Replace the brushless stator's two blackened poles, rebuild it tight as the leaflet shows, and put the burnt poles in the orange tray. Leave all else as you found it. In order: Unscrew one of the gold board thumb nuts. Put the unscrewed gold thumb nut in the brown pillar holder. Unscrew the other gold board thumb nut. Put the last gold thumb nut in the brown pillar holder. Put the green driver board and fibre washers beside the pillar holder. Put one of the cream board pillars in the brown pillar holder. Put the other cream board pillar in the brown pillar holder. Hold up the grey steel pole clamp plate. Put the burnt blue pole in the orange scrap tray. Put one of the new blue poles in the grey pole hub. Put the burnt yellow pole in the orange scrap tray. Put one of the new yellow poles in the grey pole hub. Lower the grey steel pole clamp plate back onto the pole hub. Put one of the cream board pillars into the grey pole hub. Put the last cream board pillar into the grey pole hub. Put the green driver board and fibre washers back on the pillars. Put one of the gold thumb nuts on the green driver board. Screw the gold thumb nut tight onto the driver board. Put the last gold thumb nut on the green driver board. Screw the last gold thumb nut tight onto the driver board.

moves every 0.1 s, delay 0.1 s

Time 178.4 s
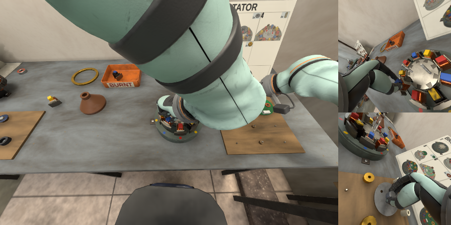C557 R561587317500600500429500570012t513527604i520551605m505552605e629543248 L500572292496600498579502438001t513470604i513450605m506462553e469477262 E503541

L500499500491503505500
L500500500493503504500
L499502499
L499502498
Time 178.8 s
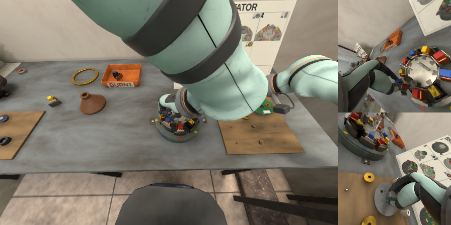C558 R561587317500600500429500570012t513527604i520551605m505552605e629543248 L500572292490599489576501436001t513470604i513450605m506462553e469479265 E503541

L499502499
L499503499
L499503499
L499503499
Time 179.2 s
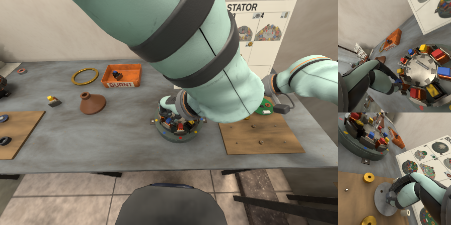C557 R561587317500600500429500570012t513527604i520551605m505552605e629543248 L500574292490599489576501435001t513470604i513450605m506462553e470480266 E503541

L499503499
L499503499
L499503499
L499503499
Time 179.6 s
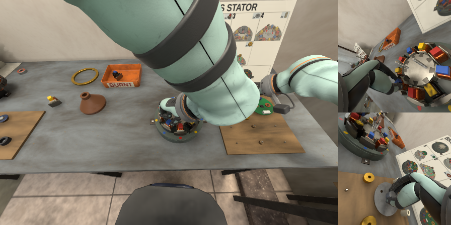C557 R561587317500600500429500570012t513527604i520551605m505552605e629543248 L500576292490599489576501436001t513470604i513450605m506462553e471481267 E503541

L499503500
hold
L499499499
hold
